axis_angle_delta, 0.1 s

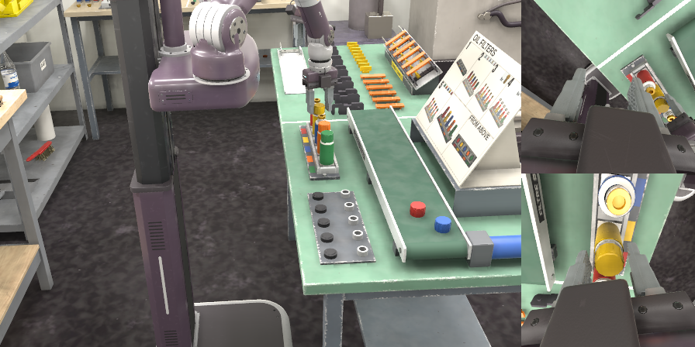R 337 193 976, -1 -1 -100, -96 -29 1, 49. L 321 410 1111, 1 1 -100, 64 -77 0, 57. Base. Camera 112 -1519 1683, 2 88 -47, 100 -4 -4

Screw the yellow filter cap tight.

right position: 0.0 0.0 0.1; rotation: 0.00 0.01 1.00 29.2
left position: 0.0 0.0 0.0
base: 0.0 0.0 0.0
